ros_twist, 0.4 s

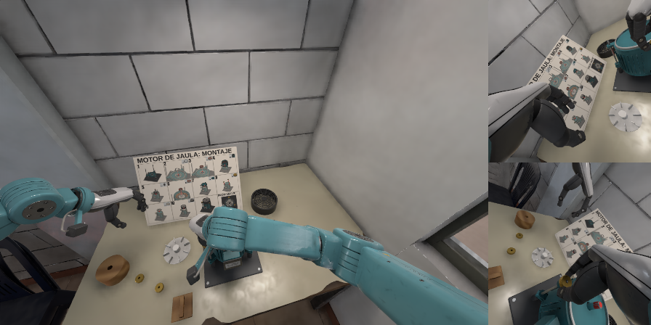R 359 100 955, 0 0 -100, 75 66 0, 12, tips 14 27 125, 15 65 126, 7 44 70. L 434 332 987, 0 0 -100, -91 42 0, 48, tips 15 -16 125, 24 -78 125, 6 -79 126. Base. Camera 135 -3 1432, 77 -3 -63, -4 -100 0

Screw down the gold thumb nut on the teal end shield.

right_twist: {linear: {x: 0.000, y: 0.000, z: 0.000}, angular: {x: 0.00, y: 0.00, z: 0.00}}
right_gripper: {position: 0.011}
right_thumb: {thumb_x: -0.038, thumb_y: 0.011, thumb_z: -0.002}
right_index: {index_x: 0.036, index_y: -0.011, index_z: -0.002}
right_middle: {middle_x: 0.000, middle_y: 0.000, middle_z: 0.000}
left_twist: {linear: {x: 0.000, y: 0.000, z: 0.000}, angular: {x: 0.00, y: 0.00, z: 0.00}}
left_gripper: {position: 0.048}
left_thumb: {thumb_x: 0.000, thumb_y: 0.000, thumb_z: 0.000}
left_index: {index_x: 0.000, index_y: 0.000, index_z: 0.000}
left_middle: {middle_x: 0.000, middle_y: 0.000, middle_z: 0.000}
cmd_vel: {linear: {x: 0.000, y: 0.000}, angular: {z: 0.000}}
